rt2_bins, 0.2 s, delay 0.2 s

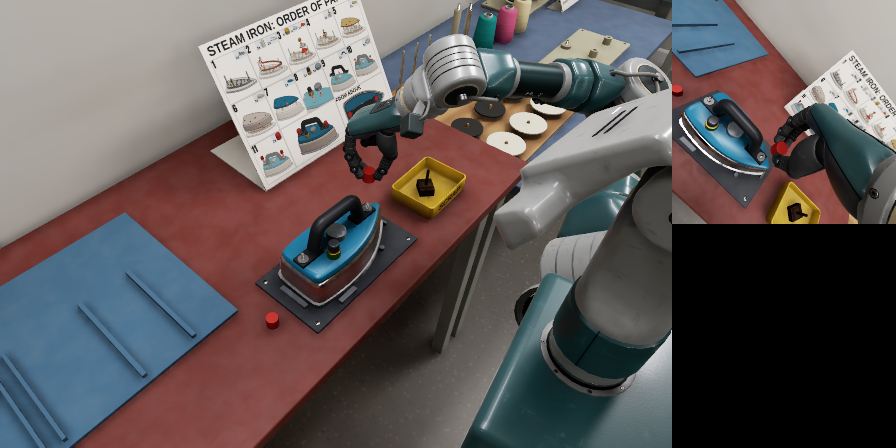R 417 -242 174, 0 0 -100, 99 14 0, 12, tips 14 31 124, 24 57 125, 6 57 126, -10 43 56, -22 42 51. Base. Camera 113 308 707, 38 -57 -72, -83 -56 0

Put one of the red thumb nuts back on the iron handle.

0 128 128 113 128 128 129 255 128 128 128 128 128 128 128 128 128 128 128 128 128 128 128 128 128 128
